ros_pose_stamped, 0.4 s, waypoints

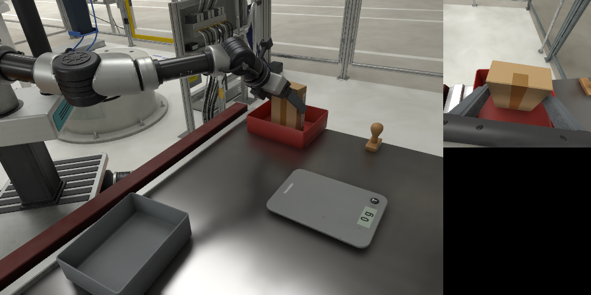R 46 827 93, -38 60 -70, 85 53 -1, 102. Camera 896 529 512, -84 9 -54, 15 99 -7
pose: {position: {x: 0.0459, y: 0.8273, z: 0.0929}, orientation: {x: -0.450, y: -0.805, z: -0.186, w: 0.339}}
gripper: {position: 0.1017}

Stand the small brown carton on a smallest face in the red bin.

pose: {position: {x: 0.0489, y: 0.8229, z: 0.1031}, orientation: {x: -0.450, y: -0.805, z: -0.187, w: 0.339}}
gripper: {position: 0.1279}
